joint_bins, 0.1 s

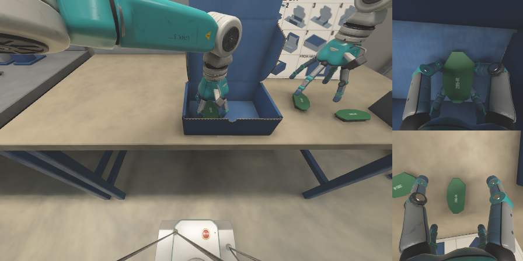R joints 71 56 -92 69 97 -64 -1, 533 -376 877, 0 0 -100, 88 47 0, 126, tips 0 -73 123, 72 0 123, 0 73 123, -73 0 123. L joints 67 -6 -68 37 -117 76 -166, 477 -48 814, 0 -1 -100, -75 66 -1, 54, tips 0 36 122, 30 0 122, 0 -31 122, -34 0 122. Torso joints 519. Base. Head 0 50. Camera 152 0 1108, 64 0 -77, 0 -100 0

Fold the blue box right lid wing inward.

128 128 128 128 128 128 128 255 128 128 128 128 128 128 128 128 128 128 128 128 128 128 128 127 128 128 128 79 128 128 128 128 128 128 128 128 128 128 128 128 128 128 128 128 128 128
